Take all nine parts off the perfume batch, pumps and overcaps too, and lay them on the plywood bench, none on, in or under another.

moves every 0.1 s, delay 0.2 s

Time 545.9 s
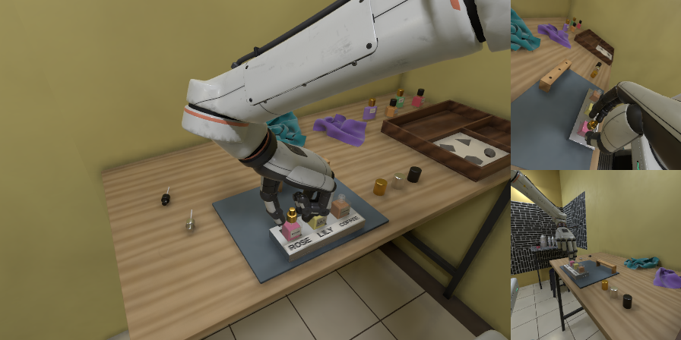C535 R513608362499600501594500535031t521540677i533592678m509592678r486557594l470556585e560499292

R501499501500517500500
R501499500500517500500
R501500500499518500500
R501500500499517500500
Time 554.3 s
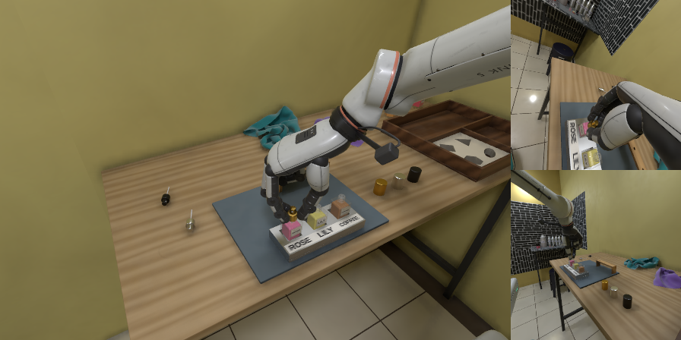C535 R513607362500600500401500513010t521549676i534581678m508579677r486561579l469560572e582495277

R501500500499483500500
R501500500499482500500
R501499500499482500500
R500499500499483499500
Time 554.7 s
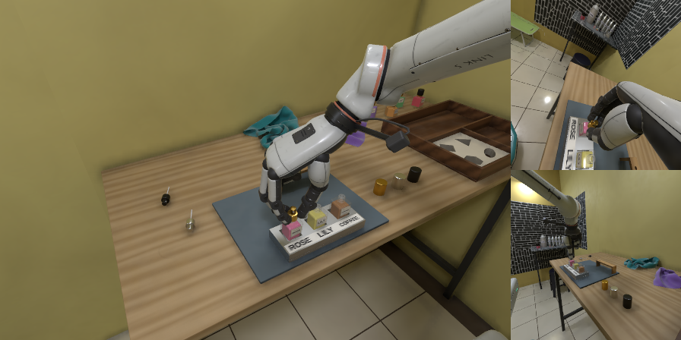C535 R513607362500600500401500487010t521549676i534581678m508579677r486561579l469560572e579496285

R500500500499483499500
R500500499499483500500t500513496m500497499
R501499499500483500500
R501499500500483500500
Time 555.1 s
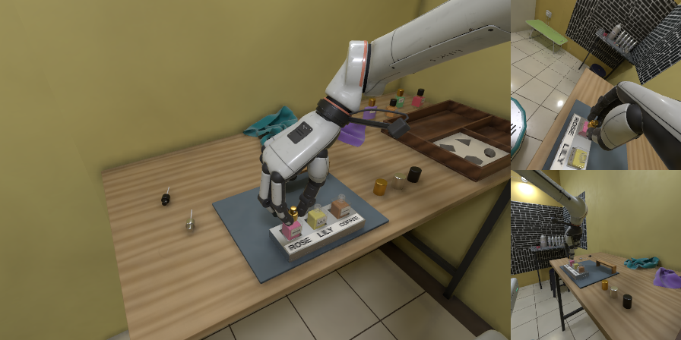C535 R513606362500600500408500460010t521549676i534581678m508579677r486561579l469560572e575497293

R501499500499483499500
R501499500499483499500
R500500500499483499500
R500500500499483500500
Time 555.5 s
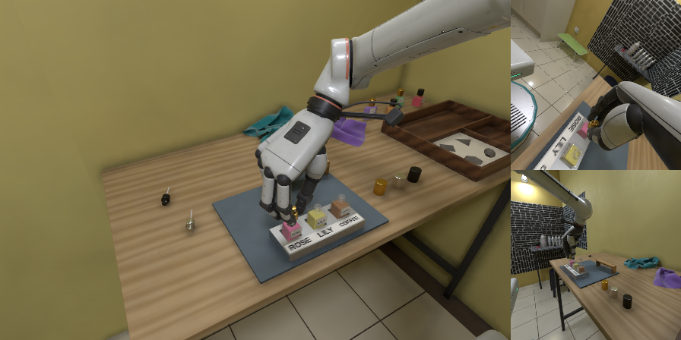C535 R513606362500600500422500438010t520549676i534581678m508579678r486561579l469560572e572499300

R500500500499482500500
R501499500500484499500
R500499499500488499500
R500499499499492499500
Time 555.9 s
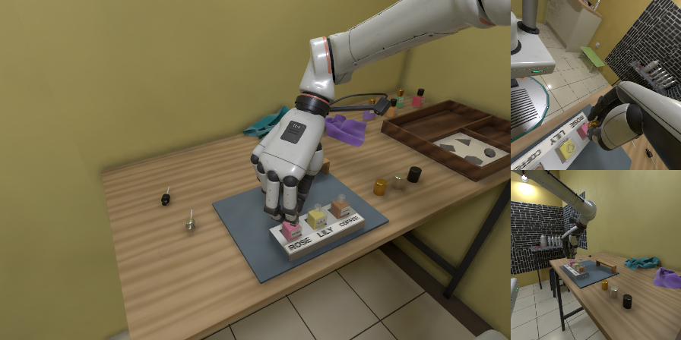C535 R513606362500600500441500419010t520549676i534581678m508580678r486561579l469560572e568501306

hold
R501500500500499500500
hold
hold
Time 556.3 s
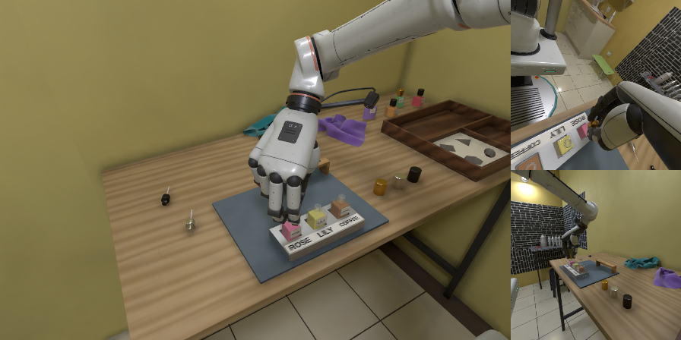C535 R513606362501600500453500412010t520549676i534581678m508580678r486561579l469560572e566502308

R501499499t503512496
R501496499
R501494499
R501493499
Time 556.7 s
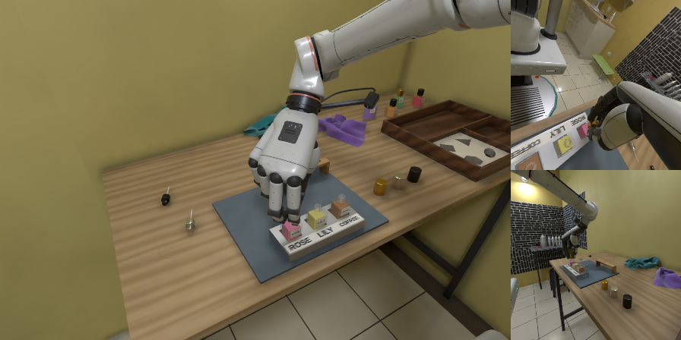C535 R513606362500600500453500412010t520549676i534581678m508580678r486561579l469560572e566502308

R501493499
R500493500
R500494500
R501494500
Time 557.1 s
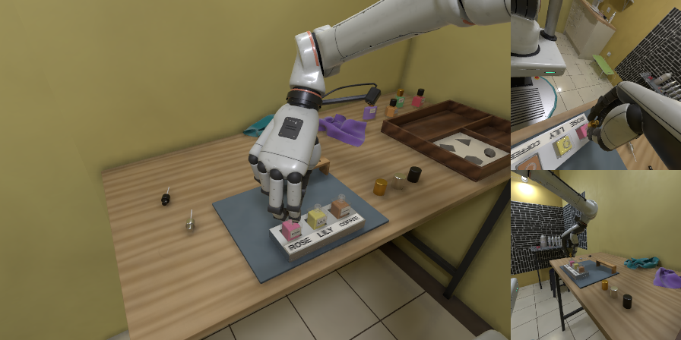C535 R513604362500600500453500412010t521549676i534581678m508579678r486561579l469560572e567502307

R501494499
R501494499
R501494499
R501494499
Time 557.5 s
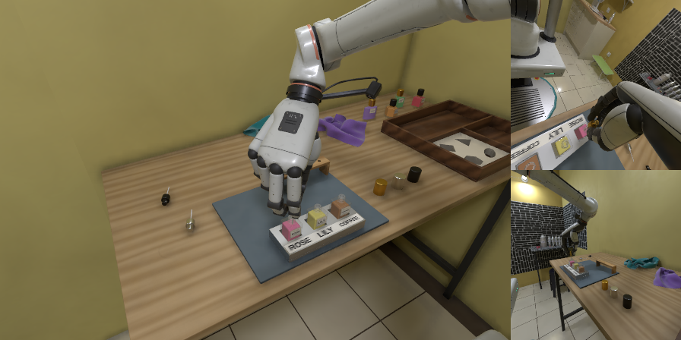C535 R513601362500600500453500412010t521549676i534581678m508579678r486561579l469560572e567502307

R500494499
R500494500
R501493500
R501493500
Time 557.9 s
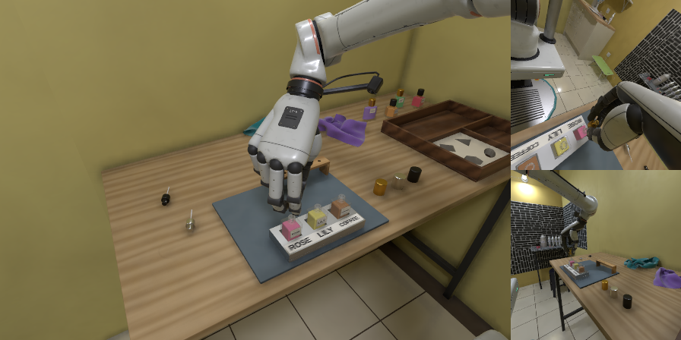C535 R513599362500600500453500412010t521549676i534581678m508579678r486561579l469560572e567501306

R500494500
R500494500
R501494499
R501493499
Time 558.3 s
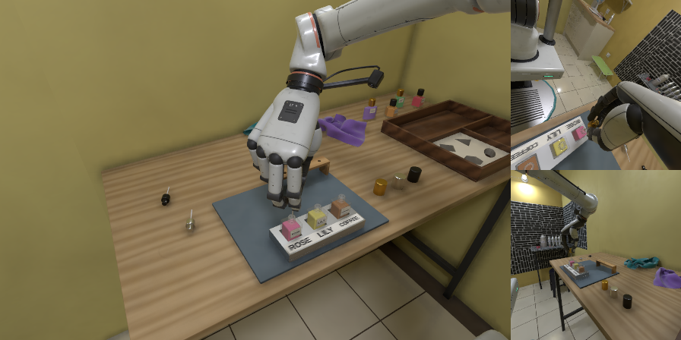C535 R513596362500600500453500412010t521549676i534581678m508579678r486561579l469560572e568501306

R500493499
R500494500
R501494500
R501494500
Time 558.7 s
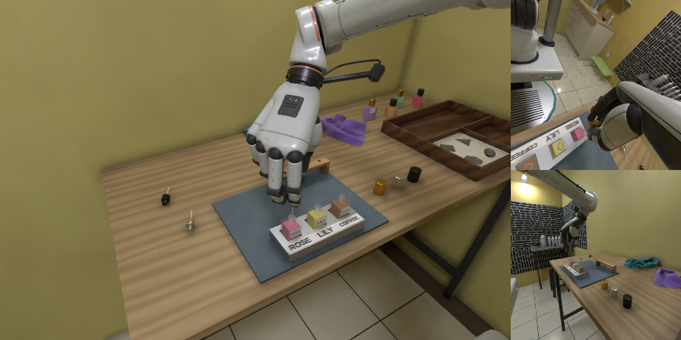C535 R513594362500600500453500412010t521549676i534581678m508579678r486561579l469560572e568501305

R501494499
R501494499
R501494500
R500495500
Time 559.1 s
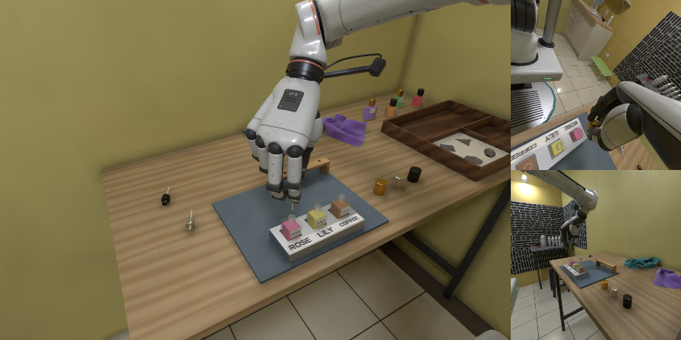C535 R512591362500600500453500412010t521549676i534581678m508579678r486561579l469560572e568501305

R500497499
R501498499
hold
hold
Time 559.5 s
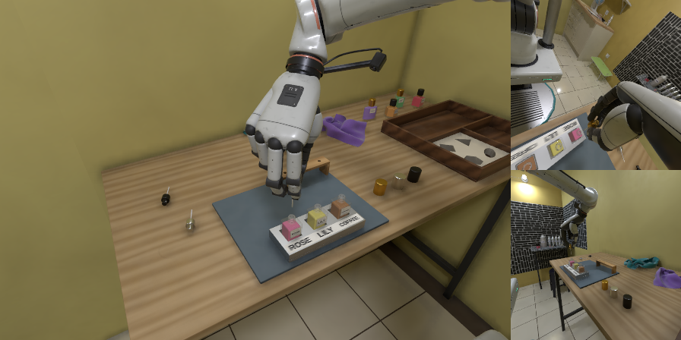C535 R512590362500600500453500412010t521549676i534581678m508579678r486561579l469560572e568501304

R497499500500503500500
R493498500500506500500
R490497499500510500500
R489496499500513500500
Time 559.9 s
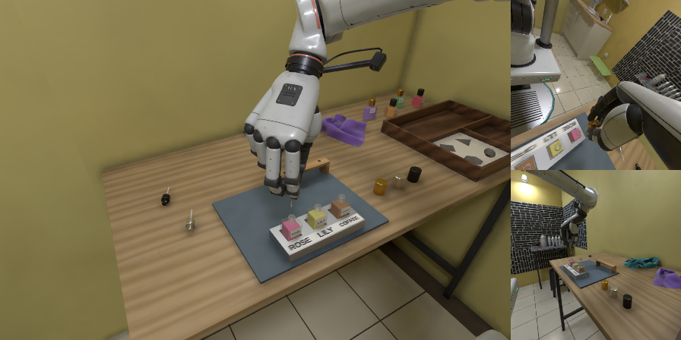C535 R511589363501600500450500413010t521549676i534581678m508579678r486561579l469560572e568501304

R487496498500514501500
R486497498501514501500
R486497498501514501500
R486496498501514501500
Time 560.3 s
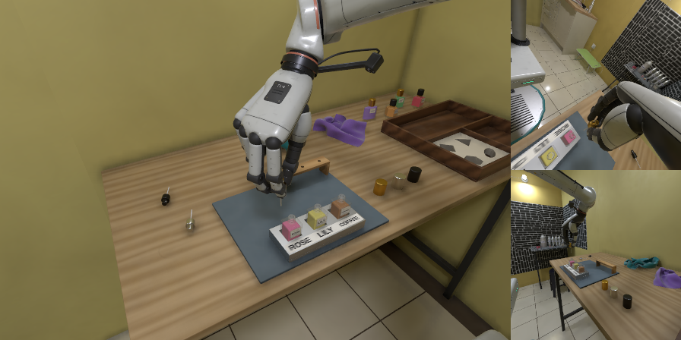C535 R506588362501600499434500424010t521549676i534581678m508579678r486561579l469560572e569500302

R486496498501514501500
R486496498501514501500
R485496498501514501500
R486496498501514501500
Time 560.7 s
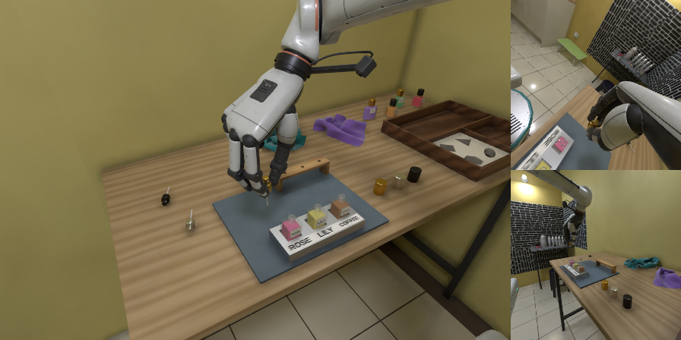C535 R499587362502600499420501440010t521549676i534581678m508579678r486561579l469560572e570499299

R486496499501514502500
R486496499501514502500
R486497498501514501500
R486498498501514501500
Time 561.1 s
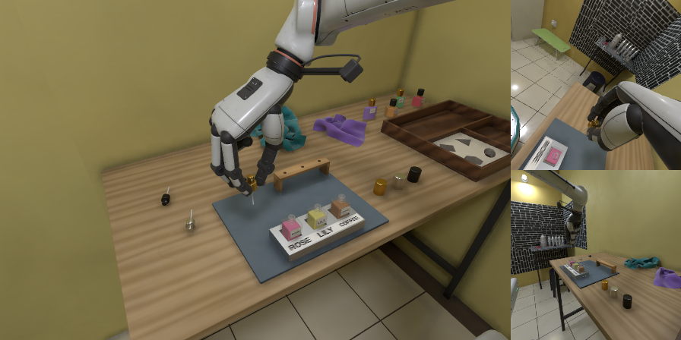C535 R492586362501600499409501458010t521549676i534581678m508579678r486561579l469560572e571498295

R486499497502514501500
R486500496504514501500
R486501496505514501500
R485502496505514501500
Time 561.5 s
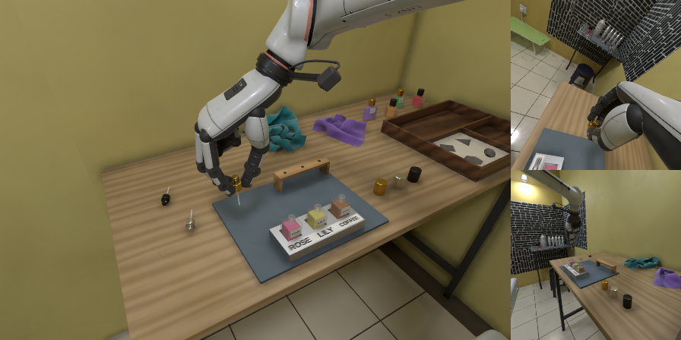C535 R485586361502600500402502478010t521549676i534581678m508579678r486561579l469560572e572497291

R485502496505513501500
R486501496506513500500t503512497i498490497m500495498
R486502495505513500500
R485501495505513501500
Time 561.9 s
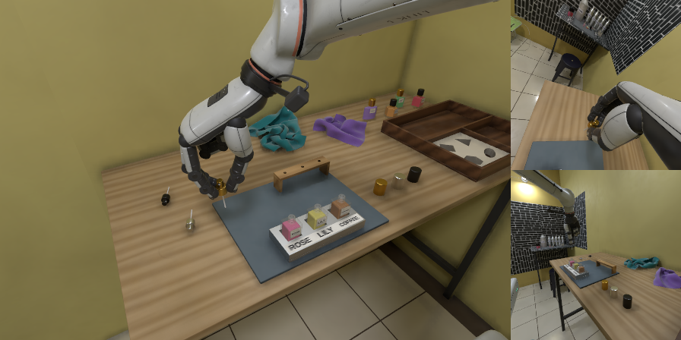C535 R478587360503600506400503499010t521549676i534581678m508579678r486561579l469560572e575496286

R485502496505513501500
R485502496505513501500
R485502497505514500500
R485502496506513500500
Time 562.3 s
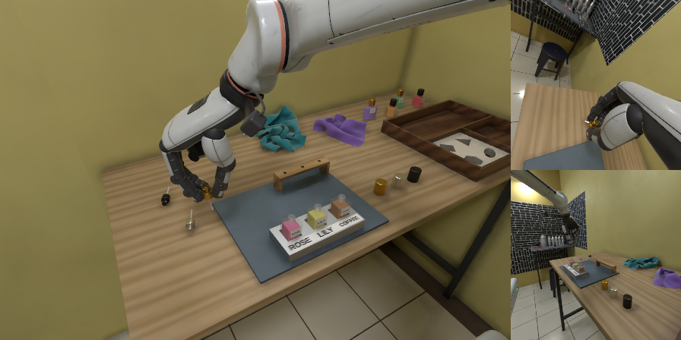C535 R472589359505599511402503519010t522549676i534581678m509579677r486561579l469560572e576496283

R486504495506512500500
R489505494507511500500
R492507494510506498500
R494509493512501496500
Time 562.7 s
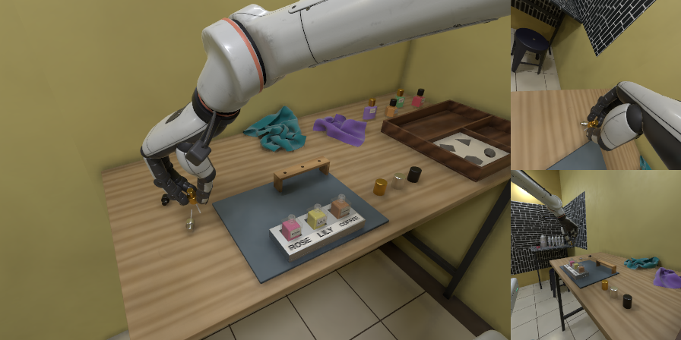C535 R465590358509598517408502538010t522549676i534581678m509579677r486561579l469560572e574496282

R495512492513499495500
R497512492514499494500
R497512493514498494500
R497513493514498495500
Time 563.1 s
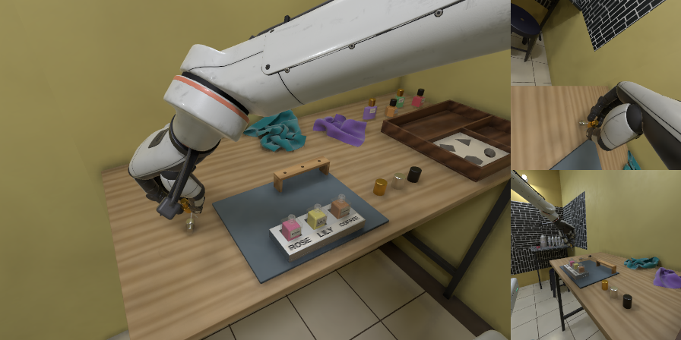C535 R463595356516593533409501541010t522549676i534581678m509579677r486561579l469560572e572496282

R497514493513499495500t501512497m500497499
R497513492513499495500
R497513493513499494500
R497513493514499494500
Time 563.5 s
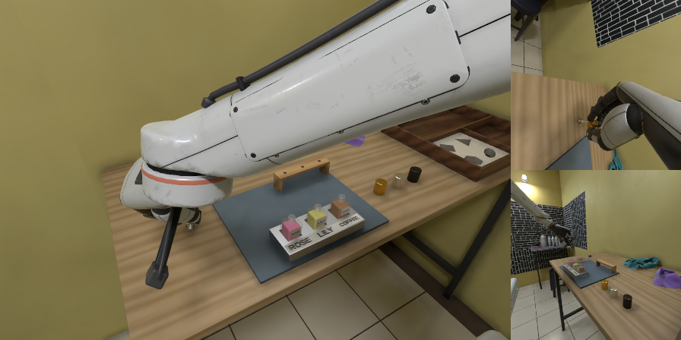C535 R461600354522583551408500540010t522549676i534581678m509579677r486561579l469560572e568497282

R497514493513499494500
R497514492513498494500
R497515493513498495500
R498517495512499495500
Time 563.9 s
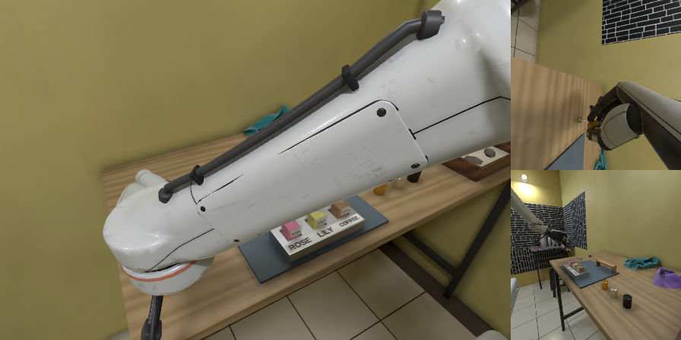C535 R460605352528570566408501539010t521549676i534581678m509579678r486561579l469560572e559498282

R499522497508500497500
R499526499
R501523500
R502515500
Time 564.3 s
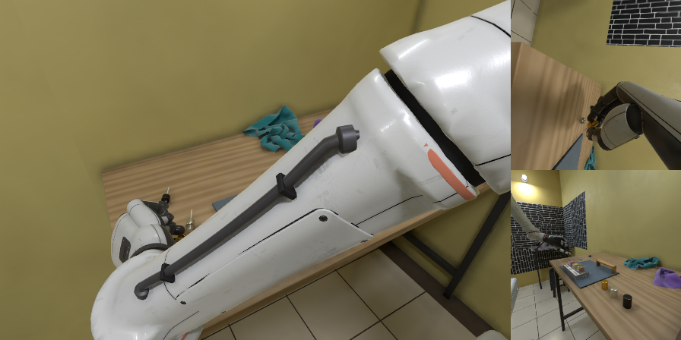C535 R459613351531558575407500538010t521549676i534581678m509579678r486561579l469560572e548502282

R502507500
hold
hold
R501499500
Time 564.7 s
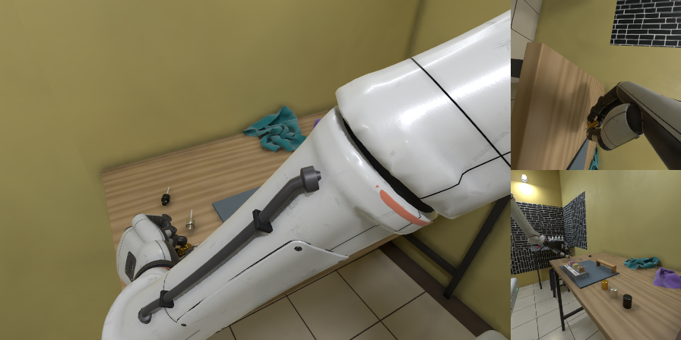C535 R459619351531558576407500538010t521549676i534581678m509579678r486561579l469560572e543504282

hold
R501500500t501509498i498492498m500498499
R501501500t501507498i498493498m500499499
R501502500i498494498
R501502500t501506498
R501501500i499495498m500499500l501499501
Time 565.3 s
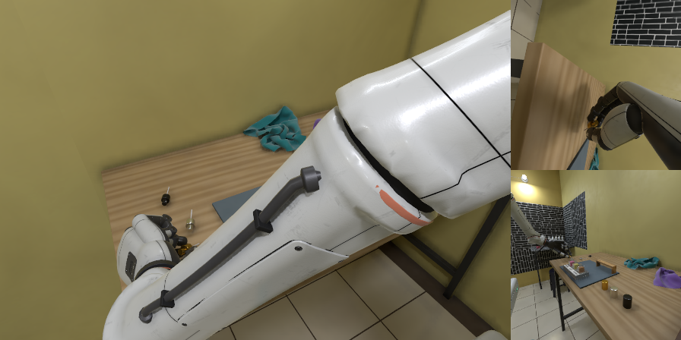C535 R459619351531558576407501538010t521548677i534581679m509579678r486561579l469560572e543504282

R501501500t501505499r500500501
R501501500l501499502
R501501500r500500502
R501501500
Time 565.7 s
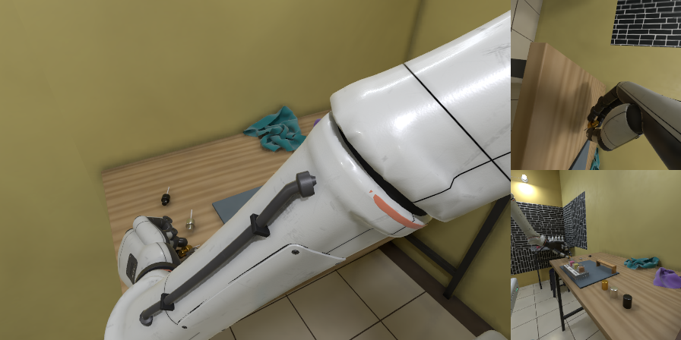C535 R459620351531558576407501538011t521548676i534581678m509579678r486561580l469559573e542505282

R501502500r500499501l501500501
R501502500
R501501499i499496499m500500499r499499501
R501501498l500499501
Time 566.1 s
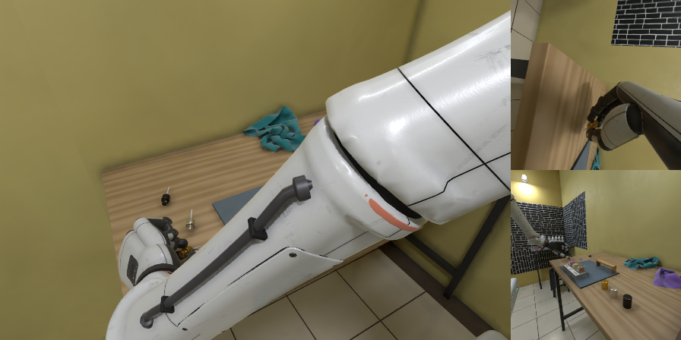C535 R459621351531558576407500538011t521548677i534581678m509579678r486560582l469558574e542505282

R501502499
R501502499t501504499m500499500
R501502499
R501501499
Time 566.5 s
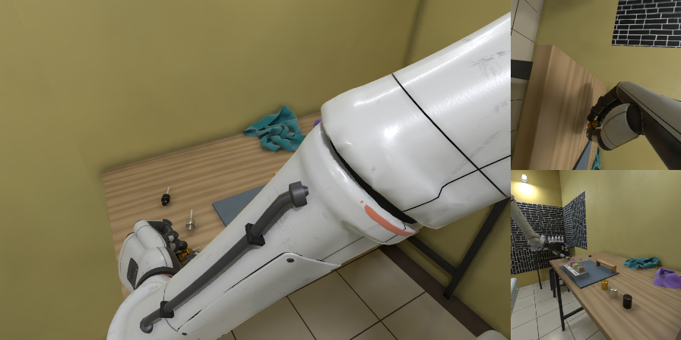C535 R459622350531558576407501538011t521548677i534582679m509580677r485559583l469558575e541505282

R501501499
R501501498
R501501498
hold
